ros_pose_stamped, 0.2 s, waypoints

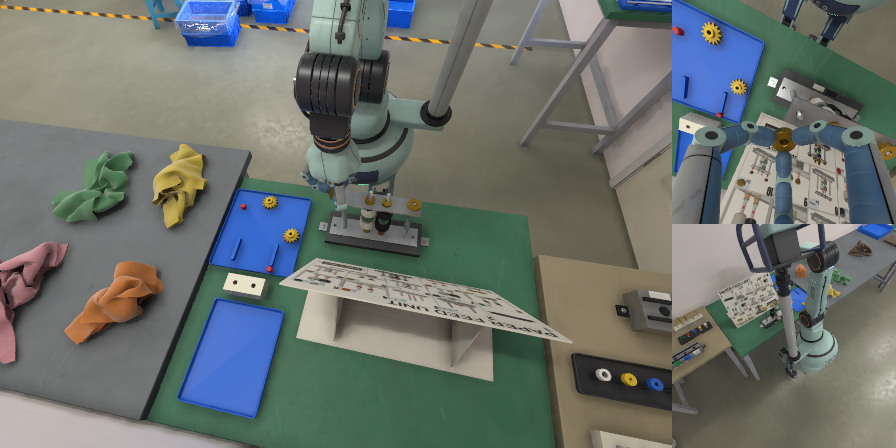R 278 -9 960, 0 0 -100, 11 99 0, 21, tips 0 -18 132, 17 9 133, -17 9 133. Base. Camera 626 71 1484, -47 -11 -88, -18 98 -3
pose: {position: {x: 0.2780, y: -0.0089, z: 0.9599}, orientation: {x: 0.057, y: 0.998, z: 0.001, w: 0.001}}
gripper: {position: 0.0214}
thumb: {thumb_x: 0.0000, thumb_y: -0.0184, thumb_z: 0.1323}
index: {index_x: 0.0165, index_y: 0.0087, index_z: 0.1331}
middle: {middle_x: -0.0167, middle_y: 0.0092, middle_z: 0.1328}
base: {forward: 0.0000, left: 0.0000, turn_left: 0.000}

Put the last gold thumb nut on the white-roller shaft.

pose: {position: {x: 0.2755, y: -0.0071, z: 0.9594}, orientation: {x: 0.057, y: 0.998, z: 0.001, w: 0.001}}
gripper: {position: 0.0067}
thumb: {thumb_x: 0.0000, thumb_y: -0.0144, thumb_z: 0.1302}
index: {index_x: 0.0086, index_y: 0.0057, index_z: 0.1289}
middle: {middle_x: -0.0097, middle_y: 0.0062, middle_z: 0.1287}
base: {forward: 0.0001, left: -0.0001, turn_left: 0.000}
